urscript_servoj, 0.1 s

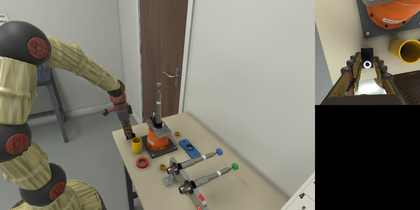R joints -33 -9 31 112 -10 42 56, 422 215 876, 15 -5 -99, -27 -96 1, 29. Torso joints 58. Camera 130 -501 1506, 47 72 -51, 84 -54 2
servoj([-0.5743, -0.1650, 0.5354, 1.9504, -0.1813, 0.7250, 0.9759])
rq_move(198)
set_torso([0.058])

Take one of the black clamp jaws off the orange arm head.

servoj([-0.5769, -0.1477, 0.5623, 1.9543, -0.1915, 0.6743, 1.0095])
rq_move(221)
